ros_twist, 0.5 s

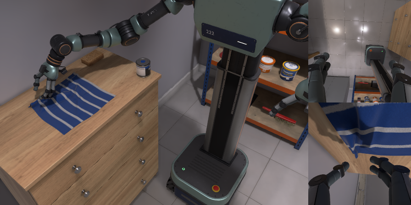R 647 -589 77, 56 -22 -80, 14 98 -17, 45, tips 0 -32 146, 12 30 146, -12 30 147. L 411 361 287, 0 0 -100, 0 -100 0, 126, tips 0 75 145, 12 -74 147, -12 -74 147. Camera 1059 356 854, -58 -45 -68, -60 80 -1

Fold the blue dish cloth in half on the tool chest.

right_twist: {linear: {x: -0.089, y: 0.040, z: 0.035}, angular: {x: 0.35, y: 0.29, z: -0.40}}
right_gripper: {position: 0.046}
right_thumb: {thumb_x: 0.000, thumb_y: 0.000, thumb_z: 0.000}
right_index: {index_x: 0.000, index_y: 0.000, index_z: 0.000}
right_middle: {middle_x: 0.000, middle_y: 0.000, middle_z: 0.000}
left_twist: {linear: {x: 0.000, y: 0.000, z: 0.000}, angular: {x: 0.00, y: 0.00, z: 0.00}}
left_gripper: {position: 0.126}
left_thumb: {thumb_x: 0.000, thumb_y: 0.000, thumb_z: 0.000}
left_index: {index_x: 0.000, index_y: 0.000, index_z: 0.000}
left_middle: {middle_x: 0.000, middle_y: 0.000, middle_z: 0.000}
